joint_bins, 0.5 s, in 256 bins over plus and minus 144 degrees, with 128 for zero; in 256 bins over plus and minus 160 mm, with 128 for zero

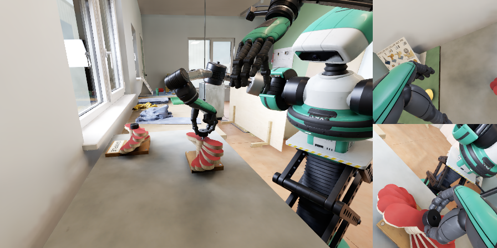R joints 124 42 -112 77 133 -114 -133, 484 -243 135, -1 0 -100, -98 17 1, 31, tips 15 22 124, 24 67 125, 6 68 125, -10 43 56, -22 42 51. L joints 132 20 -80 88 -98 97 -113, 524 -10 332, 0 0 -100, -100 0 0, 96, tips 15 12 123, 21 -106 124, 4 -106 125, -13 -107 122, -28 -104 102. Torso joints 171. Base. Camera 897 276 362, -52 -80 -29, -84 55 -2

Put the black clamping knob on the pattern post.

128 128 128 128 128 128 128 42 128 128 128 128 128 128 128 128 128 128 128 128 128 128 128 128 128 128 128 128 128 128 255 128 128 128 128 128 128 128 128 128 128 128 128 128 128 128 128 128 128 128
